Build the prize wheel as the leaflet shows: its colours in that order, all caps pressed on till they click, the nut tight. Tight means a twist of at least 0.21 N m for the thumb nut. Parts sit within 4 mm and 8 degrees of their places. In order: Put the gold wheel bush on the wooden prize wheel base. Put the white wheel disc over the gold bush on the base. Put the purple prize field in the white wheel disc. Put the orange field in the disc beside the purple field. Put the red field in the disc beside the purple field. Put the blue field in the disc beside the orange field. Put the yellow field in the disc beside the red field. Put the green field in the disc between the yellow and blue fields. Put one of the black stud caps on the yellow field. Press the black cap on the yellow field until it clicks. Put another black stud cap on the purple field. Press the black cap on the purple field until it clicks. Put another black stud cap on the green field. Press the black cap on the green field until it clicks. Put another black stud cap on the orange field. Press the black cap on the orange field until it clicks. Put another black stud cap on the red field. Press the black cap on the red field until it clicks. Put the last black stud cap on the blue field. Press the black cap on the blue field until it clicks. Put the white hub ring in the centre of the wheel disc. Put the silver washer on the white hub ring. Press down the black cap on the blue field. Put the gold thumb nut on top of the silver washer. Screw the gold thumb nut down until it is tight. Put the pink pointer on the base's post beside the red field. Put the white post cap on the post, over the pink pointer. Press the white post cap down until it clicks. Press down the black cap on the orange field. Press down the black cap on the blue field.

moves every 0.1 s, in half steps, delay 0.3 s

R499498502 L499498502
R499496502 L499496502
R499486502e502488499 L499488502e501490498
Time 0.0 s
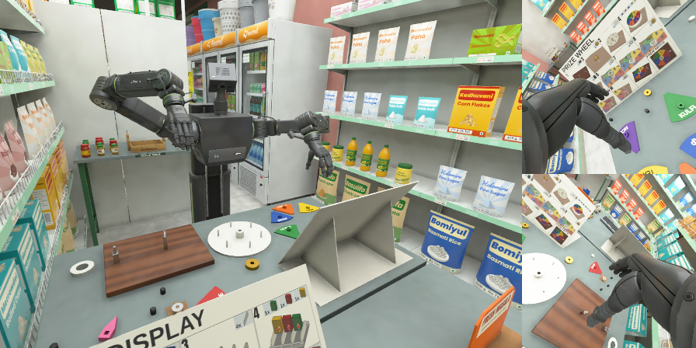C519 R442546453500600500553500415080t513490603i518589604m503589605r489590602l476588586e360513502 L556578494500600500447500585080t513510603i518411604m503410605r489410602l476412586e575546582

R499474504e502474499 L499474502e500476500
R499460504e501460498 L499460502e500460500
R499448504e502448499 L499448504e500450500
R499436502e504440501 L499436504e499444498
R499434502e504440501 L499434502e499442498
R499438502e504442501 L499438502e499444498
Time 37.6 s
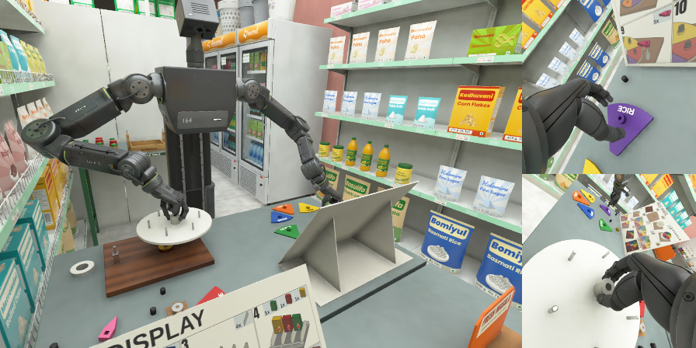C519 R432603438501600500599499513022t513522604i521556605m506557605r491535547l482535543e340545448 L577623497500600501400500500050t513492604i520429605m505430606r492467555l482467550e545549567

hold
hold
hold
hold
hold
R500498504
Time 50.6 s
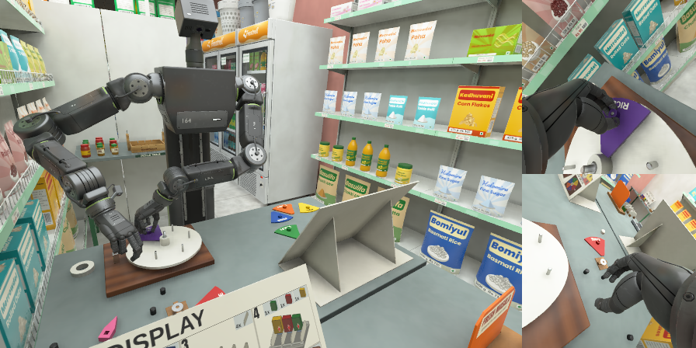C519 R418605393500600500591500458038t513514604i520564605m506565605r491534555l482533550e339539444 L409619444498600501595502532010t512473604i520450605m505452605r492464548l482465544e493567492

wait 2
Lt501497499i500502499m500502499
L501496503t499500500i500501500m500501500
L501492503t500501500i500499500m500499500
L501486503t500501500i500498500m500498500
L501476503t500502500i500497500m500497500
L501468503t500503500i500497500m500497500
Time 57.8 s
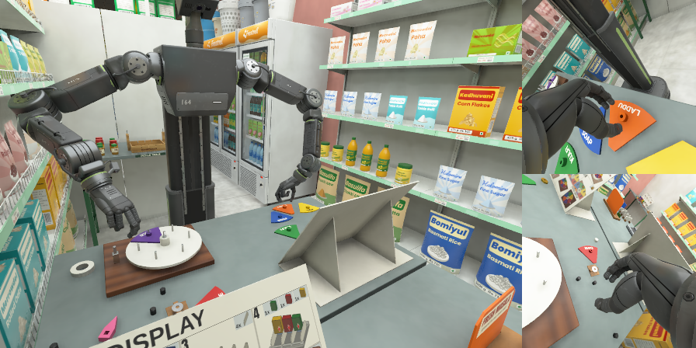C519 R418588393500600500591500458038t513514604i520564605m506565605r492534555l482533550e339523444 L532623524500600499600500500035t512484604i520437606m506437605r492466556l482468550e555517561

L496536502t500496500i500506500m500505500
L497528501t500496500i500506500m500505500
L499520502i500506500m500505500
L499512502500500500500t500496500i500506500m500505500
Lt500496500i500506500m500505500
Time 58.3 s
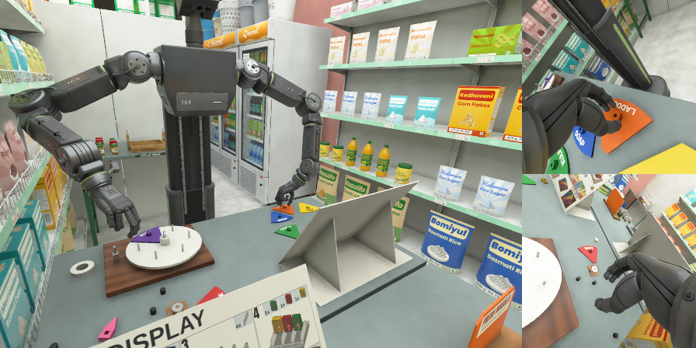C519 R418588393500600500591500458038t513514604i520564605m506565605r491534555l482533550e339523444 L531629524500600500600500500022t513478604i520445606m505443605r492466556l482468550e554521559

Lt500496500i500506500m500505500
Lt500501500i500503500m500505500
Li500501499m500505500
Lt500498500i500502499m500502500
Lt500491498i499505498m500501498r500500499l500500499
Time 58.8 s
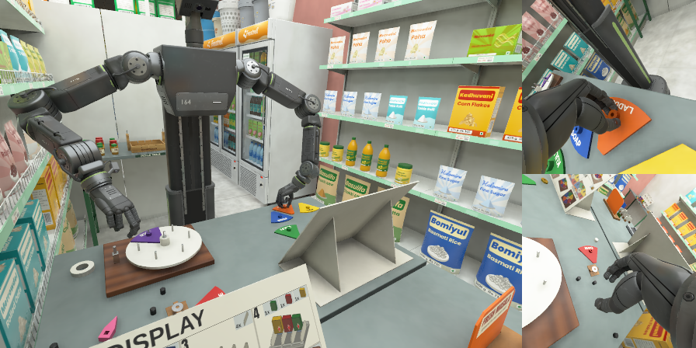C519 R418588393500600500591500458038t513514604i520564605m506565605r491534555l482533550e339523444 L531631524500600500600500500012t513476605i520452606m506450605r492466556l482468550e553523558

Lt501488497i499506498m500502498r500500497l500500498
hold
L499500502l501500498
L499494502m499503499r500500498l501500498
L497484501
L492464498500504500500r500500498l500500498
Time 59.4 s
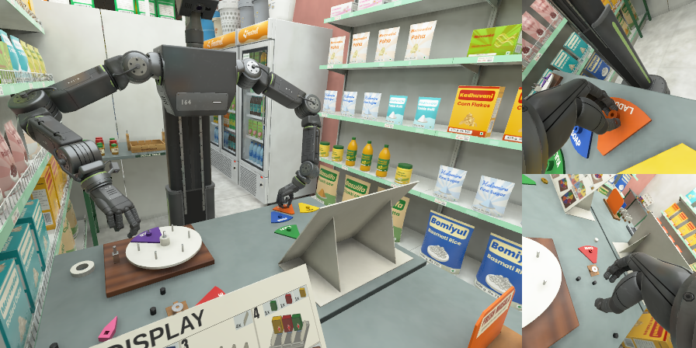C519 R418588393500600500591500458038t513514604i520564605m506565605r491534555l482533550e339523444 L531631524500600500600500500010t513475605i521453606m506452605r492466554l482467549e553523558

L481446489500506500500
L449446468500510500500t501491498i498506498r500500498l500500498
L416458446500512500500e509496473
L391468429500516500500
L379474422500518500500r499499499l500499499
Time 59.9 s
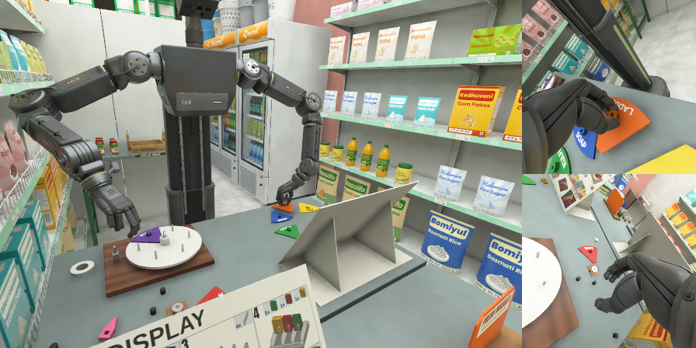C519 R418588393500600500591500458038t513514604i520564605m506565605r492534555l482533550e339523444 L530626524500600500600500498010t513475604i521453606m505452605r492466551l483467546e554520560

L375476420500518500500
L375476420499518502500
L375476420499518502500
L375476420499518502500r500499499l500499500
L375476420500518500500e467550393
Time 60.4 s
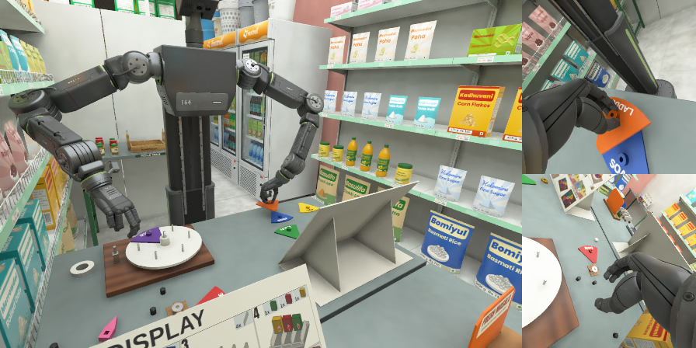C519 R418588393500600500591500458038t513514604i520564605m506565605r491534555l482533550e339523444 L510620510500600500599500487010t512475605i520453606m505452605r492466549l482467544e555523551

L375476420500518500500e457548387
L375476420498518499500e447544384
L374476422497518501500e437542385
L377478421497518501500e429536384
L376476423499518502500
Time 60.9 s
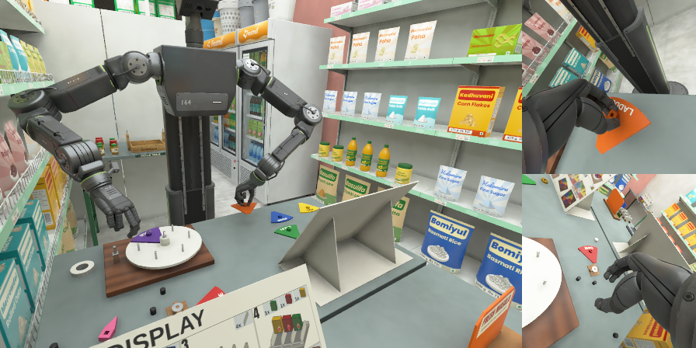C519 R418588393500600500591500458038t513514604i520564605m506565605r491534555l482533550e339523444 L484615494500600500597500475010t512475605i520453606m505452605r491465548l482466544e549534531

L377476421500518500500
L377476421500518500500
L375476420499518502500
L376476423497516501500
L376476423497516501500
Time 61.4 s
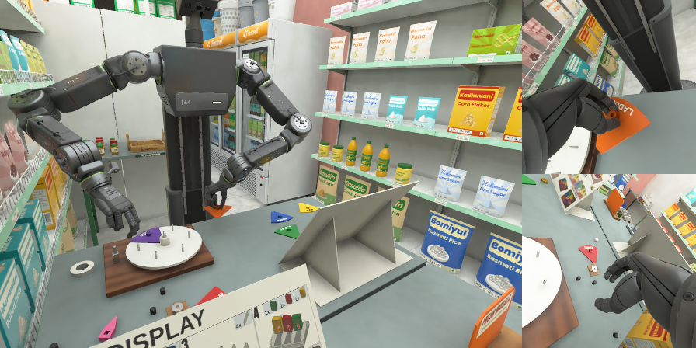C519 R418588393500600500591500458038t513514604i520564605m506565605r491534555l482533550e339523445 L459611477500600500593500462010t512475605i520453606m505452605r491465548l482466544e534541508

L381480426497516501500
L404502439497514501500e378506455
L434522459497510501500e400512477
L464526479
hold
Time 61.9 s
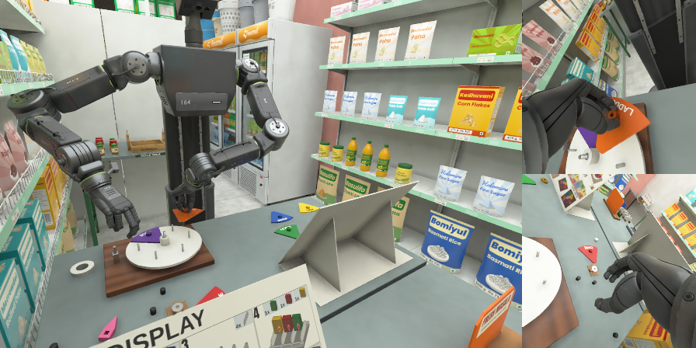C519 R418588393500600500591500458038t513514604i520564605m506565605r491534555l482533550e339523445 L436607462500600500588500452010t512475605i520453606m505452605r491465548l482466544e510543489

hold
hold
hold
hold
Lt503490497m500504498
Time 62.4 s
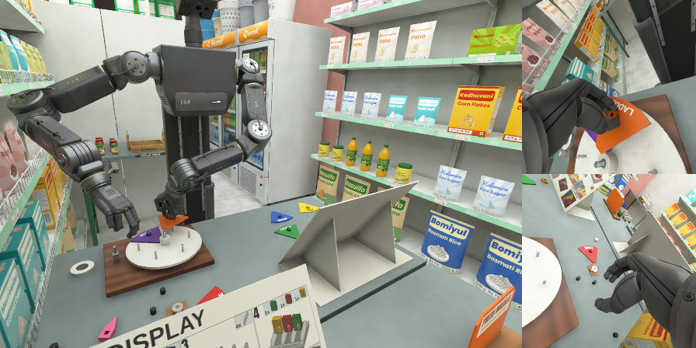C519 R418588393500600500591500458038t513514604i520564605m506565605r492534555l482533550e339523445 L425610455500600500585500448010t512475605i520453606m505452605r491465548l482466544e497545486

hold
hold
hold
hold
L502498504
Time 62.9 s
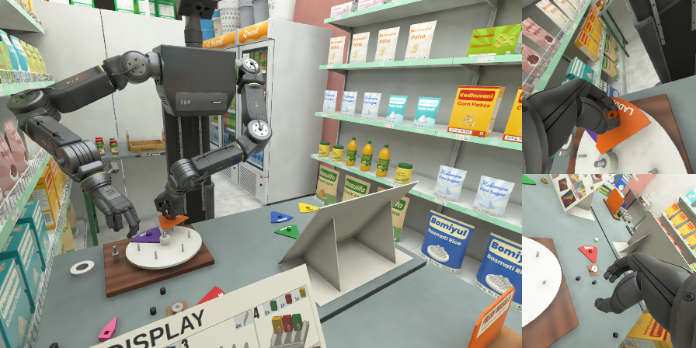C519 R417588393500600500591500458038t513514604i520564605m506565605r491534555l482533550e339523445 L425610455500600499585500448010t513475605i520453606m505452605r491465548l482466544e497545486

hold
Lt501491498
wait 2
L503508499504492500500
L505516496507486500500
L504520498507486500500
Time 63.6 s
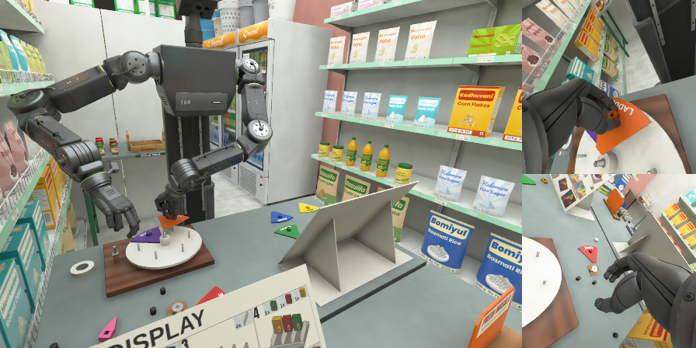C519 R418588393500600500591500458038t513514604i520564605m506565605r491534555l482533550e339523445 L425610455500600499585500448010t513475605i520453606m505452605r491465548l482466544e498545486

L503520499
L501520503
L501522503
L501528503
L501534503498500499500
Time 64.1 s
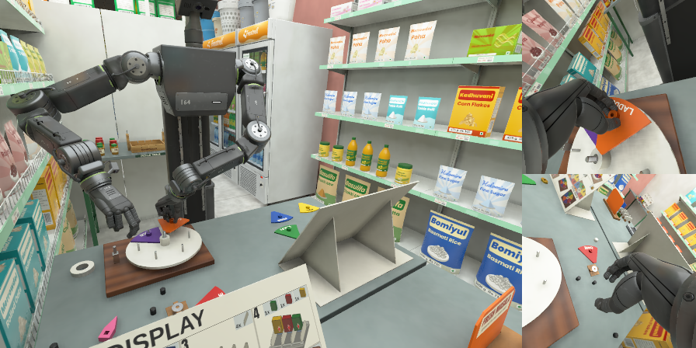C519 R418588393500600500591500458038t513514604i520564605m506565605r491534555l482533550e339523445 L426614454500600503589501454010t513475605i520453606m505452605r491465548l482466544e496546487

L501532503
L501522503
L502508504
L502498504500504500500
L501496503500508500500
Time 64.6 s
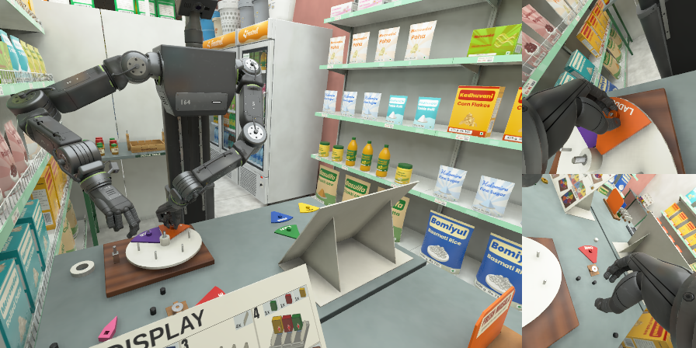C519 R418588393500600500591500458038t513514604i520564605m506565605r492534555l482533550e339523445 L426620454500600503589501454010t513475605i520453606m505452605r491465548l482466544e493548488

L501496503499512502500
L501498503499516502500
L501498503500518500500t500490497m500503499
L501500503500514500500
L501504503
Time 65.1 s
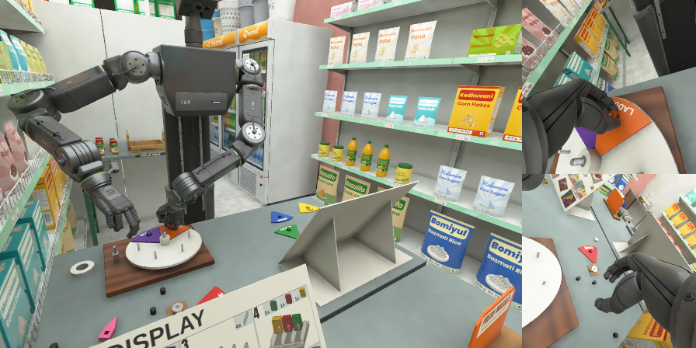C519 R418588393500600500591500458038t513514604i520564605m506565605r491534555l482533550e339523445 L426620454500600503586501450010t513475605i520453606m505452605r491465548l482466544e492547488

L501504503
hold
L501502503
hold
L501500503
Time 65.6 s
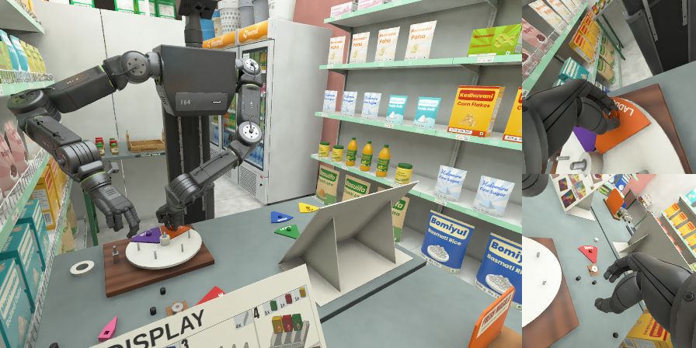C519 R418588393500600500591500458038t513514604i520564605m506565605r491534555l482533550e339523445 L426621454500600503583502444010t512475604i520453606m505452605r491465548l482466544e489547487

hold
hold
R525512501500516500500t500503500i499499500m500499500 Lt501495499i500503499m500502499
R550528497500532500500t500507499i499497499m499497499r500500498l500500498 L501496503t499500500i500501500m500501500
R574542492500546500500t500502500i500499500m500499500r500500501l500499500 L501492503t500501500i500499500m500499500
R587548490498554499500t500499500m500499500r500500501 L503486502t500502500i499498500m500498500
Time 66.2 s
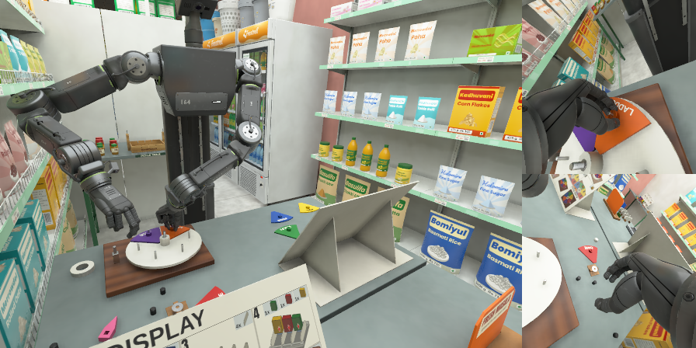C519 R418588393500600500591500458038t513514604i520564605m506565605r491534555l482533550e339523445 L426621454500600503583501444010t512475604i520453606m505452605r491465548l482466544e489547487

R592552489497560501500r500500501l500500501 L507464504500498500500t500502500i500497500m500497500
R594552490497562501500 L516446509500494500500t500502500i500497500m500497500
R596552491497564501500 L548452525500488500500t500507500i500488500m500490500r500500502l500501502e590494513
R596552491497564501500 L582470543500482500500t501509500i500487500m500488500l501502503
R597552492497564501500 L608490556500480500500t501506500i500489499r500501505l500501504
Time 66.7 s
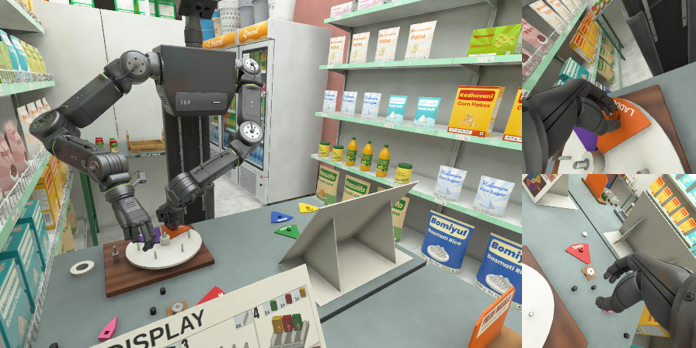C519 R431596391500600501575500434034t513516604i520563605m505563605r492534556l482532550e351540447 L426619454500600503583501444015t512478605i520451606m505450605r491465548l482466544e491547487

R597552492497562501500 L622502562500480500500t501502500
R596552494497562501500 L625510564500480500500r500501504l500500502
R595552493497562501500 L625512564500480500500t500499500r500500502
R595554493498562499500e649504499 L625514564500480500500l500500501e606486587
R595552493497560501500e649484487 L625514564500478500500r500500501l500500501e598478590
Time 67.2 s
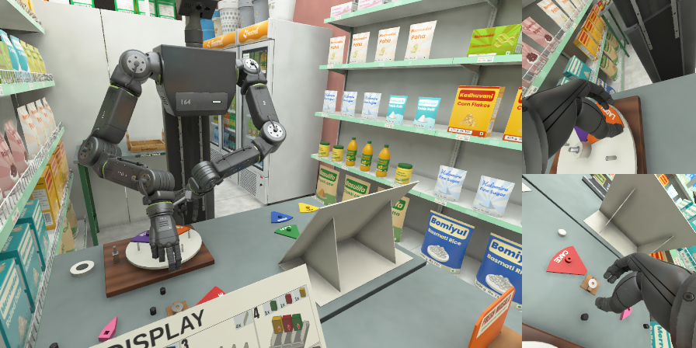C519 R449608388500600501539501408035t513516604i520563605m506563605r492534556l482533550e378558453 L442613461500600502588501453035t513485605i520437605m505437605r492466553l482467548e513547494

R588548491497556501500 L626516562500478500500
R577540491497550501500 L623516563500480500500
R552526498497534501500 L624516561500480500500
L622514562501480498500
L622514562501480498500
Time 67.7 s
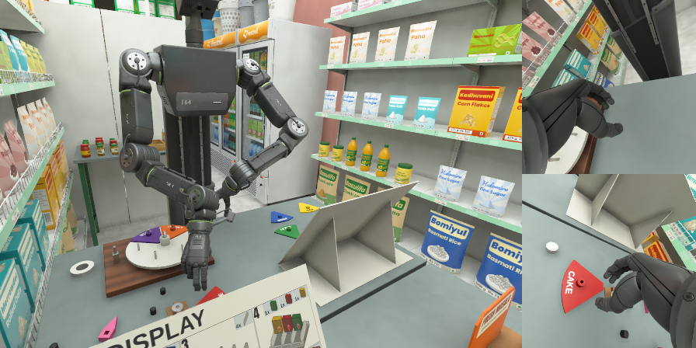C519 R468619386500600501498501400035t513516604i520563605m506563605r492534556l482533550e408559453 L467616474500600501594501467035t513485605i520437605m505437605r492466555l482467549e535544513

L620514561499478497500
L623514560498478499500
L623514560498478499500
L624516561498480499500e527458569
L621514559500480500500
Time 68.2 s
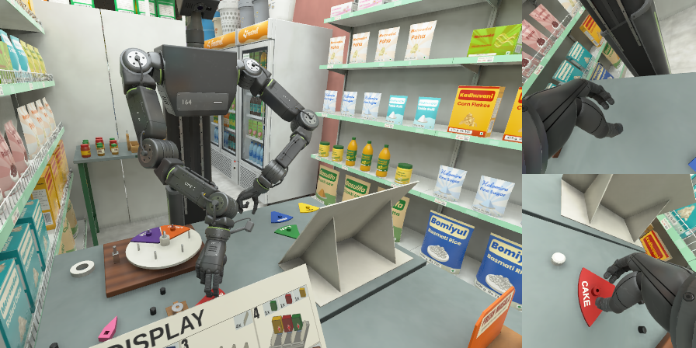C519 R475622385500600499483499401035t513516604i520563605m506563605r492534556l482533550e420555452 L492619486500600501598501481035t513485605i520437605m505437605r492466555l482467550e547537532

L606512552501482498500
L586510543501486498500
L556506528499490497500
hold
hold
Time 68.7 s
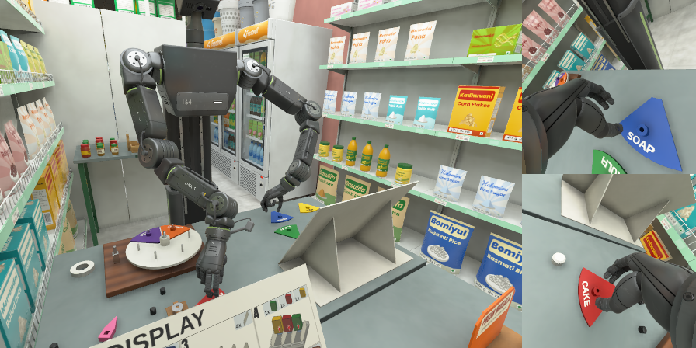C519 R475622385500600499483499401035t513516604i520563605m506563605r492534556l482533550e420555452 L517622497499600500600501496035t513485605i520437605m505437605r492466555l482467550e552529547

L501498503500500500500
hold
hold
hold
hold
